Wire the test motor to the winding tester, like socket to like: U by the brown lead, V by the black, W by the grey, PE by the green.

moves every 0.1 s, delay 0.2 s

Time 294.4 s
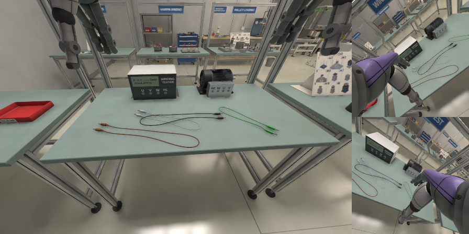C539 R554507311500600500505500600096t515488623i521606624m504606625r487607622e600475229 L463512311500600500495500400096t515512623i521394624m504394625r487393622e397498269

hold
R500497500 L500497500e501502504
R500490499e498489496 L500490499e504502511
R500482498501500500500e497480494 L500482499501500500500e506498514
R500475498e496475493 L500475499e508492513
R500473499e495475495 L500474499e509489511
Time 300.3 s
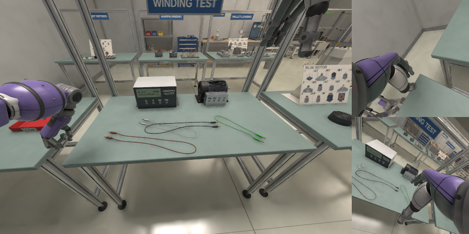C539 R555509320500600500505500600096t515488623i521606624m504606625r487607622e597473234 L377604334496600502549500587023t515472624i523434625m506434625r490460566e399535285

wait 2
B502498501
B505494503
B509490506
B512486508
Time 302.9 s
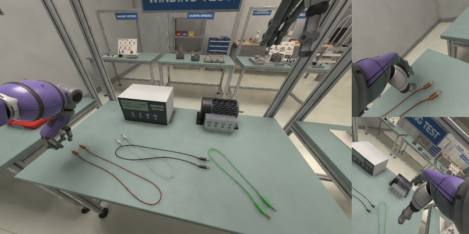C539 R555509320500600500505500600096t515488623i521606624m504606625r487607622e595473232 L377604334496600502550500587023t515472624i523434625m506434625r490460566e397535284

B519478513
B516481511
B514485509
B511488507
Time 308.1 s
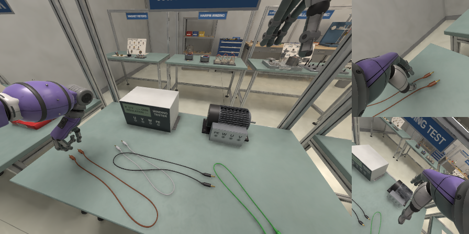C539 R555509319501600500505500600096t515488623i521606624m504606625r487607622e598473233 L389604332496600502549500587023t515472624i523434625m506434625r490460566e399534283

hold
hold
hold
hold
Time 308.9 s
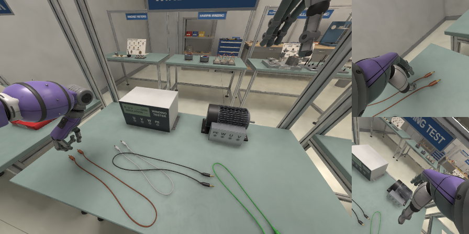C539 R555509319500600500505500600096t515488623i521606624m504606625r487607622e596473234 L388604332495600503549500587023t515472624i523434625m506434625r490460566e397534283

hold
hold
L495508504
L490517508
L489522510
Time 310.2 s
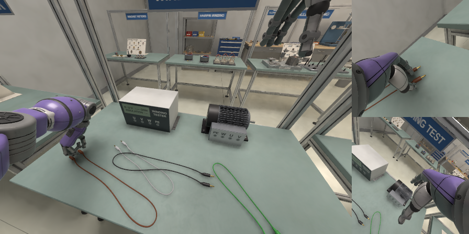C539 R555509319500600500505500600096t515488623i521606624m504606625r487607622e597473234 L381623338496600502549500587023t515472624i523434625m506434625r490460566e409547291

hold
L500501500
L500503500
L500504500
L500504500
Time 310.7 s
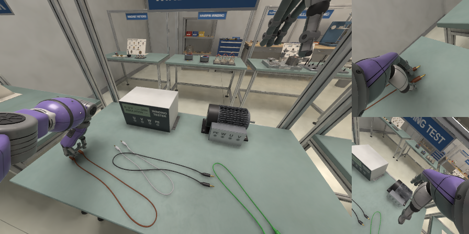C539 R555509319500600500505500600096t515488623i521606624m504606625r487607622e597473234 L381623338495600502549500587023t515472624i523434625m506434625r490460566e410548291

L500505500
L500505500
L500505500
L500504500
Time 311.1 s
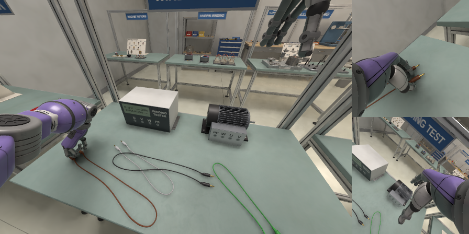C539 R555509319500600500505500600096t515488623i521606624m504606625r487607622e597473234 L381625338495600503549500587023t515472624i523434625m506434625r490460566e411549292

L500504500
L500504500
L500504500
L500500500t500499500
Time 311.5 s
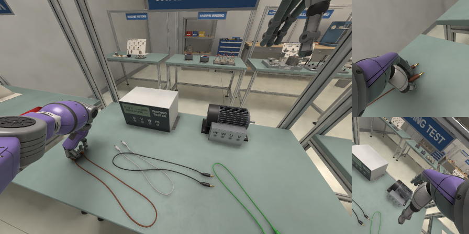C539 R555509319500600500505500600096t515488623i521606624m504606625r487607622e597473234 L381627338495600502549500587023t515472624i523434625m506435625r490460566e412551292

Lt500494499i500502500m500502500r500500499
Lt501490498i500504499m500504499r500500497
Li500505499
Lt500494498m500503499r500500497
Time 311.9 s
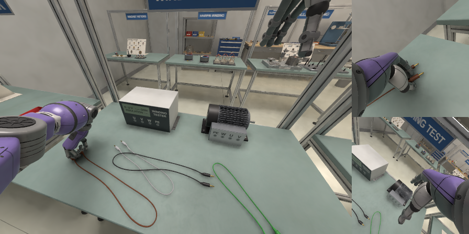C539 R555509319500600500505500600096t515488623i521606624m504606625r487607622e597473234 L381627338495600502549500587019t515469624i523435625m506435625r490460565e412551292

Lr500500497
Lt499504502i500499501m500499501
Lt500508503i500498501m500497502r500499498
Lt500505501i500499500m500498501r500499500
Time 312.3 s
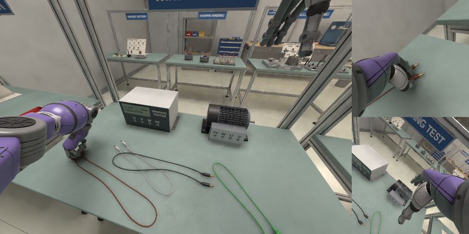C539 R555509319500600500505500600096t515488623i521606624m504606625r487607622e597473234 L381627338495600503549500587009t515463622i523438624m506439624r490460561e412551292

Lt501496499i500503499m500503499
L500501500t501489497i499506498m500506498r500499500
Lt501489497i499506499r500499498
hold
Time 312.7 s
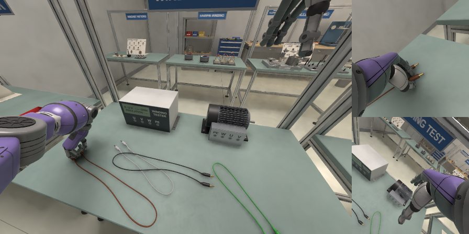C539 R555509319500600500505500600096t515488623i521606624m504606625r487607622e597473234 L381627338495600503549500587012t516466623i523439625m506439624r490459561e412551292

L500501500r500499497
Li500505498m500503499
Lr500499498
hold
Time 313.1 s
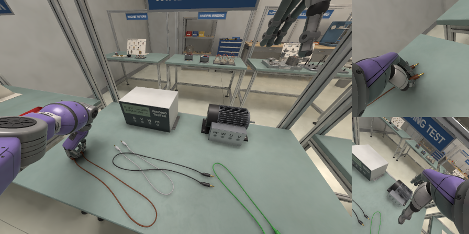C539 R555509319500600500505500600096t515488623i521606624m504606625r487607622e597473234 L381627338495600503549500587007t516463622i523440625m506441624r490457558e412551292

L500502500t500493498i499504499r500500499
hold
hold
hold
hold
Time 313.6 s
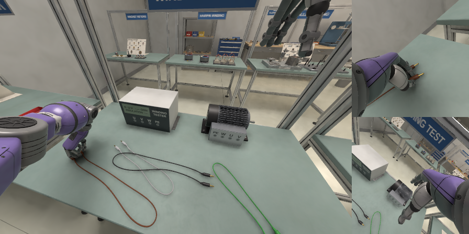C539 R555509319500600500505500600096t515488623i521606624m504606625r487607622e597473234 L381627338495600503549500587007t516463623i523440624m506441624r490457556e412552292

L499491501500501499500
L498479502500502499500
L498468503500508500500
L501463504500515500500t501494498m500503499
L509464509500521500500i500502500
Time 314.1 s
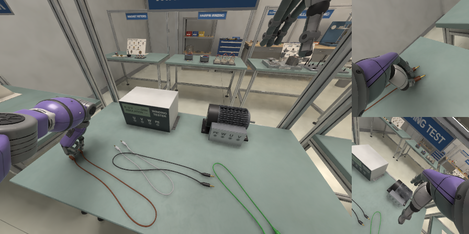C539 R555509319500600500505500600096t515488623i521606624m504606625r487607622e597473234 L381621339496600503552500586001t516459621i523443624m506443623r490457556e410548291

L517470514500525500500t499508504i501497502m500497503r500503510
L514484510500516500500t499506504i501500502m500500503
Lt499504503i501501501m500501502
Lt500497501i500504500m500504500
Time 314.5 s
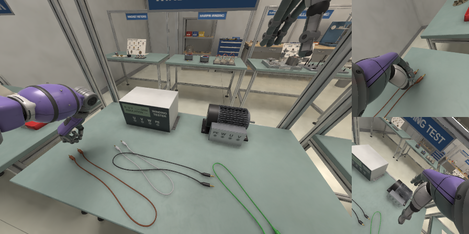C539 R555509319500600500505500600096t515488623i521606624m504606625r487607622e597473234 L385607343497600504576500565002t515460623i523443625m506443624r490459561e401537287

Lt500499500i500502500m501500500
L500499493500494500500t500508500i500493500m500492500
L499498483500486500500t500512500i500489500m500489500
L498499479500482500500
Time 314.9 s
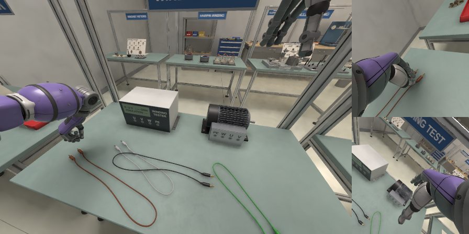C539 R555509319500600500505500600096t515488623i521606624m504606625r487607622e597473234 L386607343497600504576500565000t515460625i524445625m507445625r490460566e401536287

L498499478499481500500
L499499484499487500500
hold
L500500499500499500500
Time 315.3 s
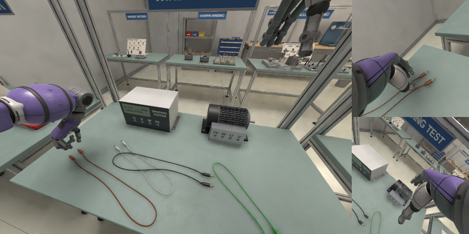C539 R555509319500600500505500600096t515488623i521606624m504606625r487607622e597473234 L385606334496600503557500582022t515472625i524435625m506435625r490460566e398537284

hold
hold
B501499500
B503498501
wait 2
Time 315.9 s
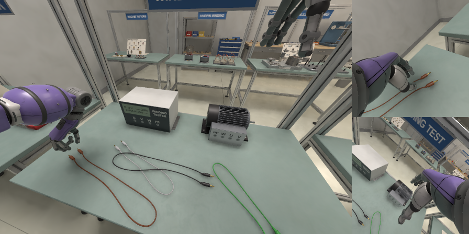C539 R555509319500600500505500600096t515488623i521606624m504606625r487607622e597473234 L385606333495600503555500584022t515472625i524435625m506435625r490460566e397537283

hold
hold
hold
hold
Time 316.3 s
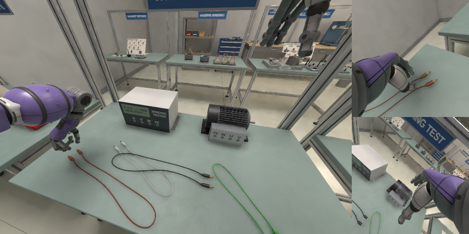C539 R555509319500600500505500600096t515488623i521606624m504606625r487607622e597473234 L385606333495600503555500584022t515472625i524435625m506435625r490460566e397537283

hold
hold
hold
L497510503
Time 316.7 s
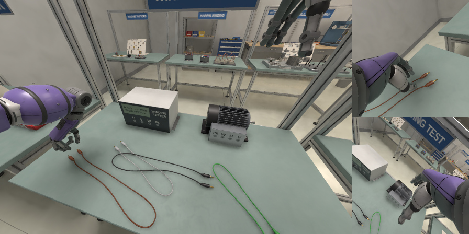C539 R555509319500600500505500600096t515488623i521606624m504606625r487607622e597473234 L385606333495600503555500584022t515472625i524435625m506435625r490460566e397537283

L494520506
L492525507
L491526507
L492528506
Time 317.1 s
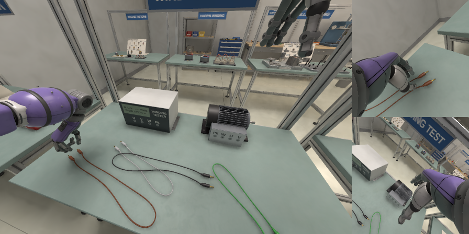C539 R555509319500600500505500600096t515488623i521606624m504606625r487607622e597473234 L384610335496600503555500584022t515472625i524435625m506435625r490460566e399539285

L494528505
L497523503
L499517501
L499509500
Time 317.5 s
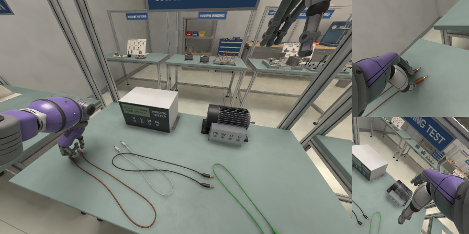C539 R555509319500600500505500600096t515488623i521606624m504606625r487607622e597473234 L380622337496600503555500584022t515472625i524435625m506435625r490460566e406547289

L499504500
L500503500
hold
Lm500498501
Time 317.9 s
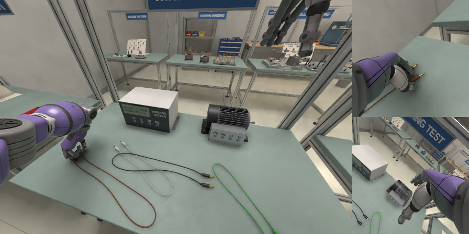C539 R555509319500600500505500600096t515488623i521606624m504606625r487607622e596473234 L380627338495600503555500584022t515472625i524435625m506435625r490460566e408551290

hold
Lm500497501
hold
hold
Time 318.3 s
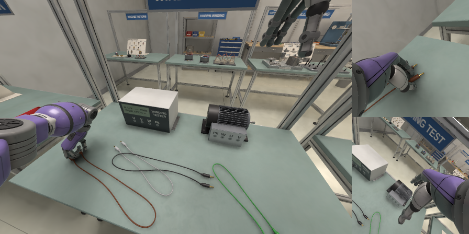C539 R555509319500600500505500600096t515488623i521606624m504606625r487607622e596473234 L380627338495600503555500584022t515472624i524435625m506436625r490460566e408551290

Lt500495500i500505500m500504501
hold
L499501500t500494500i500505500m500504500
Lt500495500i500505500m500505500
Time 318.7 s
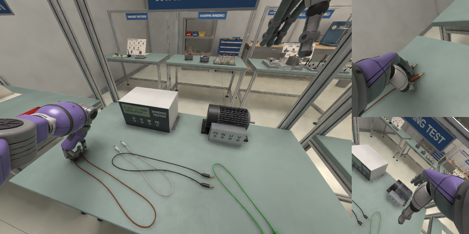C539 R555509319500600500505500600096t515488623i521606624m504606625r487607622e596473234 L380627338495600503555500584018t515470625i524437626m506437625r490460566e408551290

Lt500495500i500505500m500505500
L501501500t500495500i500506500m500505500
Lt500500499i500500499m500502500
Lt500494498i499504499m500501499
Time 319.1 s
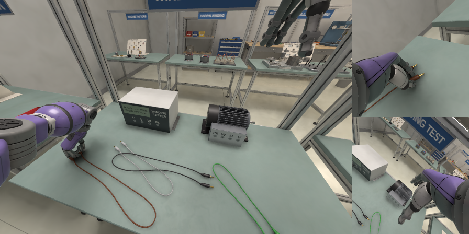C539 R555509319500600500505500600096t515488623i521606624m504606625r487607622e596473234 L380627338495600503555500584009t515466625i524441626m506442625r490460566e408551290

Lt501488496i499505498m500503498r500500497
Lt501484495i498507498m500505498
Lt501486495i498507497r500500497
Li498508497m499506498r500500497
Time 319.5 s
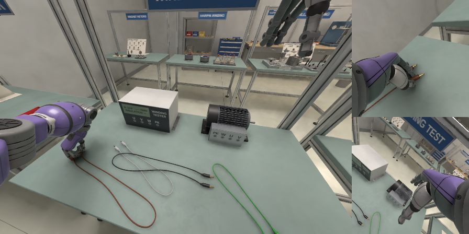C539 R555509319500600500505500600096t515488623i521606624m504606625r487607622e597473234 L380627337495600503555500584007t515464624i524442626m506443625r490460564e408551290

Lt502487496m499506497
Lr500500497
hold
L499494500m500505498r500499497
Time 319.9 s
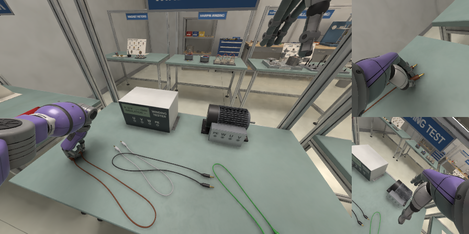C539 R555509319500600500505500600096t515488623i521606624m504606625r487607622e597473234 L380627337495600503555500584006t515464624i523442626m506443625r490460561e408551290

L498484501
L498471503500504500500
L501460505500511500500r500499498
L509460508500517500500
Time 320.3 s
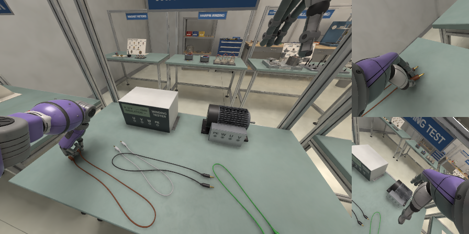C539 R555509319500600500505500600096t515488623i521606624m504606625r487607622e597473234 L379622338495600503556500583006t515464624i523442626m506443625r490459558e407549289

L522466513500522499500
L533478516500525500500r500499499e498483500
L539489518500527500500e504487505
L541498518499527500500
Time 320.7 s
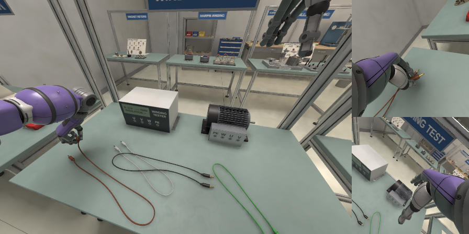C539 R555509319500600500505500600096t515488623i521606624m504606625r487607622e597473234 L386606343497600505577499564006t515464624i523442626m506443625r490458556e400539286

L541502518500527499500
L542505518500528499500
L543505518500527500500
L542505518500524500500
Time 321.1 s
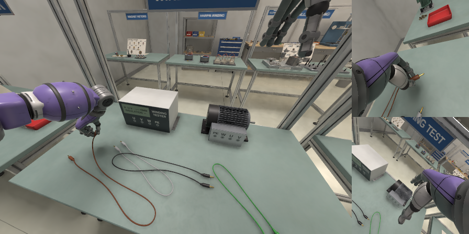C539 R555509319500600500505500600096t515488623i521606624m504606625r487607622e597473234 L404605350499600505596500527006t515464624i523442626m506443625r490457556e403535288

L542505518500522499500e517499512
L537505515500517499500e517498511
L529503512501512500500
L520502508500507500500
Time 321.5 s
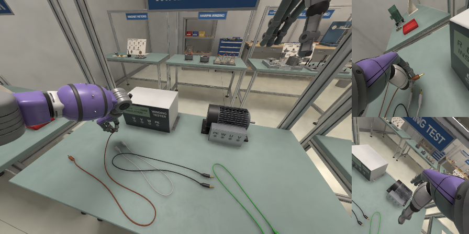C539 R555509319500600500505500600096t515488623i521606624m504606625r487607622e597473234 L423608358501600505600500491006t515464624i523442626m506443625r490457556e409536293

L509501504
hold
L499500500501500500500
hold
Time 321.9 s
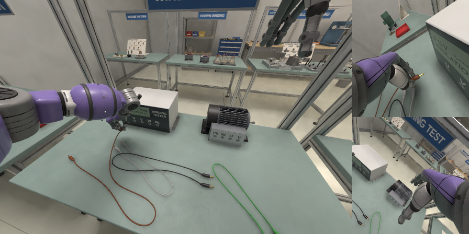C539 R555509320500600500505500600096t515488623i521606624m504606625r487607622e597473234 L430609361501600504598500483006t515464624i523442626m506443625r490457556e414536296

hold
hold
B499499501
hold
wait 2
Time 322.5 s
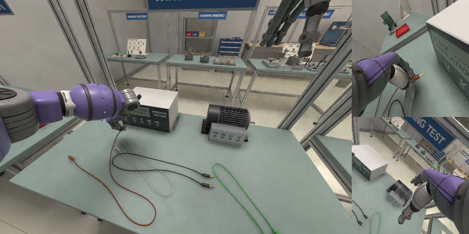C539 R555509320500600500505500600096t515488623i521606624m504606625r487607622e597473234 L430609361501600505598500482006t515464624i523442626m506443625r490457556e414536295

hold
hold
hold
hold
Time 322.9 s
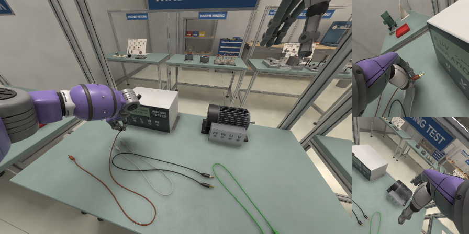C539 R555509320500600500505500600096t515488623i521606624m504606625r487607622e597473234 L430609361501600505598500483006t515464624i523442626m506443625r490457556e414536295

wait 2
L502506507500501500500
L505512514t502484495i499509497m499507497
L507514518499501500500t502483494m499508496
L507514519499502500500i498510497
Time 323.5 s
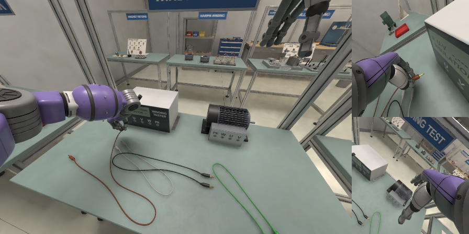C539 R555509320500600500505500600096t515488623i521606624m504606625r487607622e597473234 L430610363501600505598500482006t515464624i524442626m506443625r490457556e415537296

L506511518t502482493
L504508515
L502504508
hold
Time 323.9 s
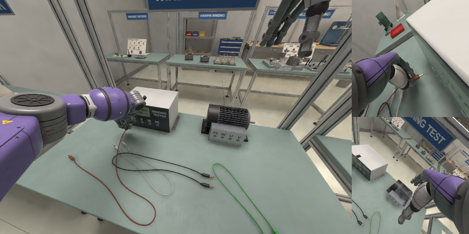C539 R555509320500600500505500600096t515488623i521606624m504606625r487607622e597473234 L433616371501600504598499480006t515464624i524442626m506443625r490457556e424542300

hold
hold
L501499503501501501500
L502498506502502501500
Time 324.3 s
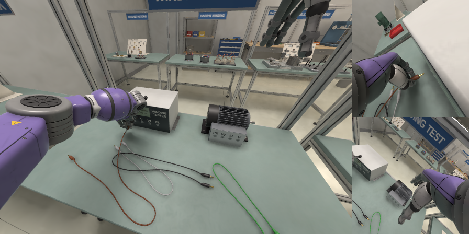C539 R555509320500600500505500600096t515488623i521606624m504606625r487607622e597473234 L433616372501600504598500480006t515463624i523442626m506443625r490457556e427543301

L502499507502501500500
L502500507
L502500507
L502500506
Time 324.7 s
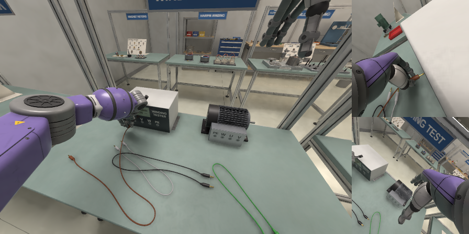C539 R555509320500600500505500600096t515488623i521606624m504606625r487607622e597473234 L434616375501600506598501479006t515463624i523442626m506443625r490457556e428543301

L502500505
L502500505
L501500504
L501500504
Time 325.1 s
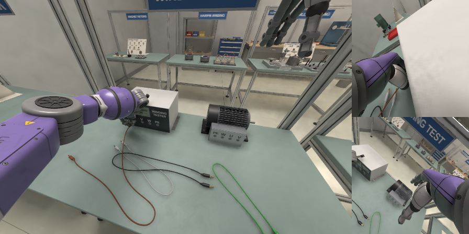C539 R555509320500600500505500600096t515488623i521606624m504606625r487607622e597473234 L435616378501600506598500479006t515463624i523442626m506443625r490457556e432544302

L501499505
L501499505
hold
hold
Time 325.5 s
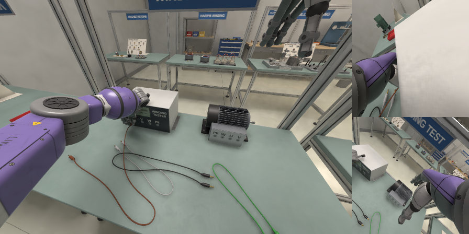C539 R555509320500600500505500600096t515488623i521606624m504606625r487607622e597473234 L435616379501600506598501479006t514463624i523442626m505443625r490457556e435545303

L502500502
hold
Lt503480493i498511496m500509496
L503499504t504479492i498512495
L504499507m500510496
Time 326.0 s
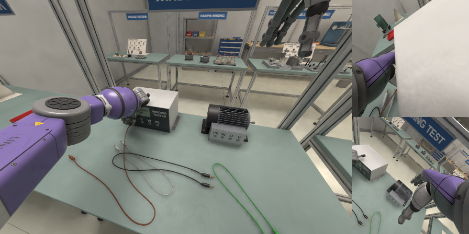C539 R555509320500600500505500600096t515488623i521606624m504606625r487607622e597474234 L435616380501600506598501479006t514463624i523442626m505443625r490457556e436546303

L504500507
L504500506t503478491
L505499507m500510495
L506499508
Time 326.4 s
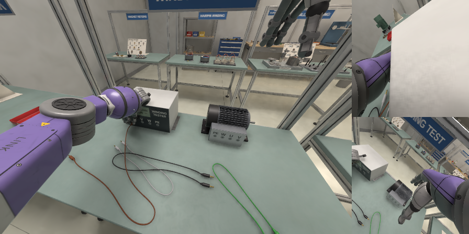C539 R555509320500600500505500600096t515488623i521606624m504606625r487607622e597473234 L436616381500600506598501479005t514463624i523442626m506444625r490457556e439546303

L507500508
L507500508t506479492
L506499506
hold
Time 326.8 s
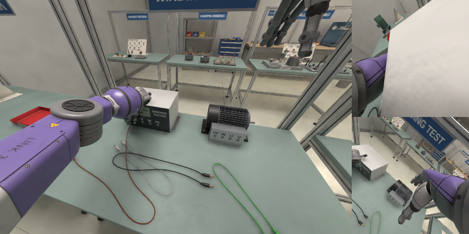C539 R555509320500600500505500600096t515488623i521606624m504606625r487607622e597474234 L436616383500600506598501479005t513463624i523442626m506443625r490457556e443548304

hold
hold
L504499503
L502499500
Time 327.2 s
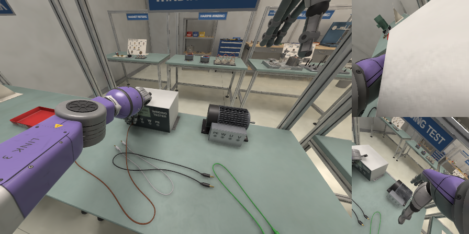C539 R555509320500600500505500600096t515488623i521606624m504606625r487607622e597474234 L437616383500600505598501480005t513463624i523442626m506443625r490457556e445548304

L500499499
L500499498t503479492
L500499498
hold
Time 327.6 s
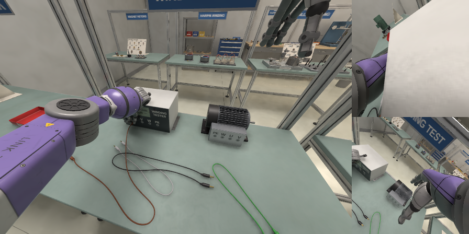C539 R555509320500600500505500600096t515488623i521606624m504606625r487607622e597473234 L436616382501600506598501479005t514463624i523442626m507443625r490457556e440547303

hold
L500498499t501484494i499510496m499507496
Lt500495498i500503499m500503499
L499497499t500501500i500499500m500499500
L499494499t500501500i499499500m500499500
L499488495t500502500i499498500m500498500
